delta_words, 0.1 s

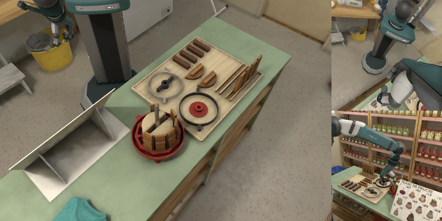R -380 644 734, -23 93 -29, 27 35 90, 13, tips 18 27 106, 17 67 108, 6 44 74. Base. Camera 992, 0 83 56, 100 0 0

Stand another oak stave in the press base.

R right 1 tipaway 0t500500500i500500500m500500500 B500500546
